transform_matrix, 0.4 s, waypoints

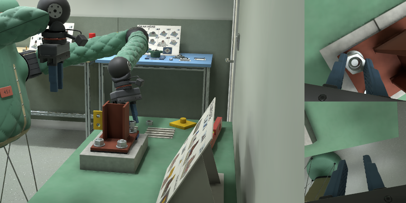R 658 -520 335, 0 0 -100, 14 -99 0, 28. L 724 -78 115, 31 -21 -93, -56 -83 0, 29. Camera 1267 -1611 602, -28 93 -24, 96 29 2
right matrix: 0.990 0.143 -0.001 0.658 0.143 -0.990 0.001 -0.520 -0.001 -0.001 -1.000 0.335; gripper: 0.028
left matrix: 0.768 -0.560 0.312 0.724 -0.520 -0.829 -0.207 -0.078 0.374 -0.004 -0.927 0.115; gripper: 0.029

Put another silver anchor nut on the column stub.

right matrix: 0.990 0.143 -0.001 0.658 0.143 -0.990 0.000 -0.520 -0.001 -0.001 -1.000 0.335
left matrix: 0.767 -0.560 0.313 0.725 -0.520 -0.829 -0.207 -0.078 0.376 -0.004 -0.927 0.109; gripper: 0.000
